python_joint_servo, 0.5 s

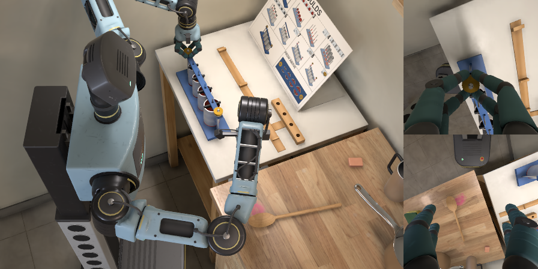R joints 85 17 -66 100 89 -114 -8, 411 -18 268, 0 0 -100, 0 100 0, 112, tips 19 -66 131, 19 66 131, -19 66 131, -19 -66 131. L joints 61 126 -77 131 -84 71 9, 244 474 138, 0 0 -100, 100 5 0, 2, tips 19 8 130, 19 -10 131, -19 -8 130, -19 9 130. Torso joints 773. Base. Camera 276 -747 1550, 1 53 -85, 100 -1 0
right.servo_j([1.479, 0.293, -1.143, 1.741, 1.547, -1.981, -0.148])
right.gripper.move(0.112)
right.move_thumb(0.019, -0.066, 0.131)
right.move_index(0.019, 0.066, 0.131)
right.move_middle(-0.019, 0.066, 0.131)
right.move_ring(-0.019, -0.066, 0.131)
left.servo_j([1.066, 2.197, -1.339, 2.281, -1.470, 1.244, 0.156])
left.gripper.move(0.002)
left.move_thumb(0.019, 0.008, 0.130)
left.move_index(0.019, -0.010, 0.131)
left.move_middle(-0.019, -0.008, 0.130)
left.move_ring(-0.019, 0.009, 0.130)
torso.move(0.773)
base.move(0.000, 0.000, 0.000)

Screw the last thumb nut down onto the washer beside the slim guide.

right.servo_j([1.481, 0.291, -1.143, 1.738, 1.548, -1.983, -0.148])
left.servo_j([1.097, 2.197, -1.355, 2.281, -1.476, 1.259, -1.131])
left.gripper.move(0.001)
left.move_index(0.019, -0.008, 0.130)
left.move_middle(-0.019, -0.009, 0.130)
left.move_ring(-0.019, 0.008, 0.130)
